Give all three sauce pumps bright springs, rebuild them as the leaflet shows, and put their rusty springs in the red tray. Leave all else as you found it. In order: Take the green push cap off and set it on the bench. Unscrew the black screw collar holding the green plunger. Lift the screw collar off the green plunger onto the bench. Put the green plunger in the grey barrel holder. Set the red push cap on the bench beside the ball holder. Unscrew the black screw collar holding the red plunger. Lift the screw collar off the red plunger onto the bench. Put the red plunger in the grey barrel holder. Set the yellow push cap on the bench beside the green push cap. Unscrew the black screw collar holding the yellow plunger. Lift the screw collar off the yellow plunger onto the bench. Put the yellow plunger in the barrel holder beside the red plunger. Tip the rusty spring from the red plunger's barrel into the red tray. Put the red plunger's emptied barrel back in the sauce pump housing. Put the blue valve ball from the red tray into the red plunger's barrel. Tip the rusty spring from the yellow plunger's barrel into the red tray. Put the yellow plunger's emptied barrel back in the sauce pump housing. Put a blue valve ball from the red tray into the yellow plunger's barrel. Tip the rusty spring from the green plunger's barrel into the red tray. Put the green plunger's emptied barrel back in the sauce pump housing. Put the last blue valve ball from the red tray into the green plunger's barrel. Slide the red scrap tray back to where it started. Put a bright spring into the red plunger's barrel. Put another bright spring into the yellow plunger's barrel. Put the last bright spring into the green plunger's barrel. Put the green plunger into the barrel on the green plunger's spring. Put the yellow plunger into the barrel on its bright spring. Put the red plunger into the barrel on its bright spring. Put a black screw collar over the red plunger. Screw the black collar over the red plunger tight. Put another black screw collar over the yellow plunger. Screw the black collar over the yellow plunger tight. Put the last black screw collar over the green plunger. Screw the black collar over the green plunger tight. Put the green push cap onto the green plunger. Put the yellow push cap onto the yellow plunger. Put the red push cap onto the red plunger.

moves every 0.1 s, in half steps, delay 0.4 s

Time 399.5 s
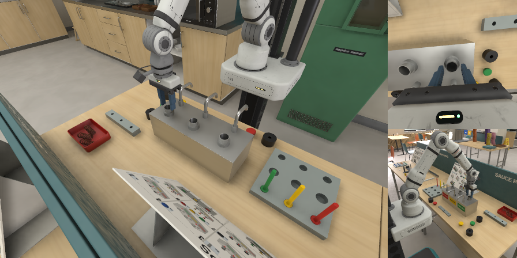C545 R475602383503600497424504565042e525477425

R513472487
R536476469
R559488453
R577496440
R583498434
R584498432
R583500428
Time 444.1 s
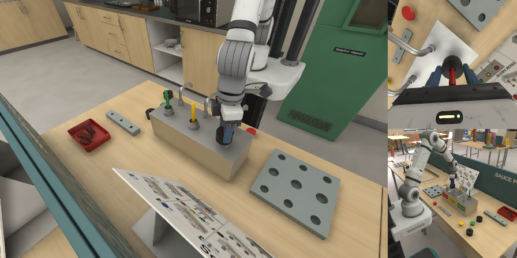C545 R524600343501600504504504400053e549478407

R501504502500500500500
hold
hold
R501504502500520500500
R501504502500544500500
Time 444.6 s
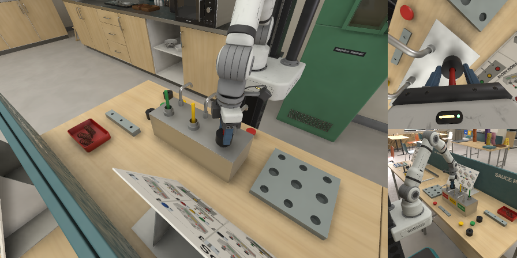C545 R524602343501600504504504400053e548479406

R501504502500568500500
R501504502500586500500
R501504502502596499500
R501504502502598499500
R501504502502598499500
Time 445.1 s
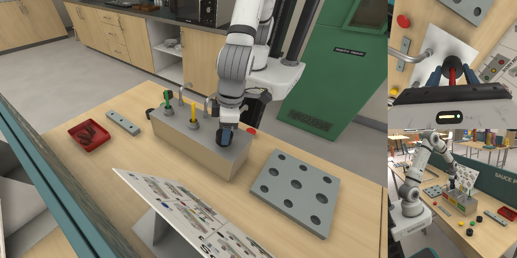C545 R524602343502600503475504403053e548479406

R501504502502598499500
R501504502502598499500
R501502502502598499500
R501502502502598499500
R501502502502598499500
